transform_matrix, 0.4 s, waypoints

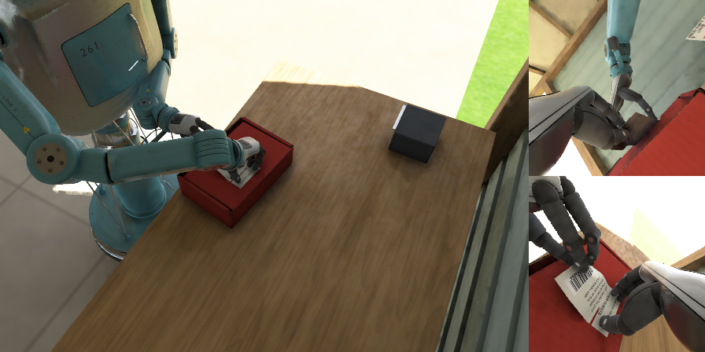R 529 8 875, 0 1 -100, 3 100 1, 37, tips 16 20 124, 21 72 125, 4 72 125. L 446 14 897, 85 18 -49, -50 4 -87, 0, tips 16 -37 124, 21 -50 125, 4 -49 126. Base. Camera 918 -448 1689, -34 47 -81, 81 58 0
right matrix: -1.000 0.031 0.004 0.529 0.031 0.999 0.013 0.008 -0.004 0.013 -1.000 0.875; gripper: 0.037; thumb: 0.016 0.020 0.124; index: 0.021 0.072 0.125; middle: 0.004 0.072 0.125
left matrix: 0.140 -0.499 0.855 0.446 -0.983 0.037 0.183 0.014 -0.122 -0.866 -0.485 0.897; gripper: 0.000; thumb: 0.016 -0.037 0.124; index: 0.021 -0.050 0.125; middle: 0.004 -0.049 0.126
base: 0.000 0.000 0.000

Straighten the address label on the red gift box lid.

right matrix: -1.000 0.030 -0.001 0.528 0.030 0.999 0.019 0.008 0.001 0.019 -1.000 0.866; gripper: 0.034; thumb: 0.015 0.024 0.124
left matrix: 0.140 -0.500 0.855 0.450 -0.983 0.036 0.182 0.014 -0.122 -0.865 -0.486 0.901; thumb: 0.016 -0.036 0.124; index: 0.021 -0.051 0.125; middle: 0.004 -0.050 0.126
